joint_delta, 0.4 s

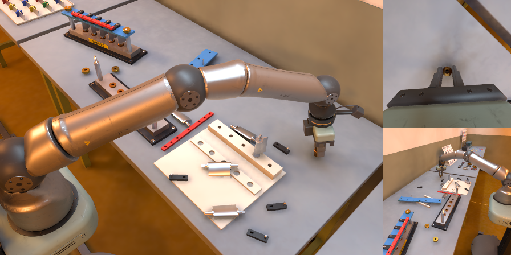R joints 22 68 -8 42 3 59 20, 725 -334 29, 15 -15 -98, -71 -70 0, 23. Torso joints 530. Camera 24 -570 782, 46 52 -72, 75 -66 -1

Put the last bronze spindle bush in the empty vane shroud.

R500492500496500513499477
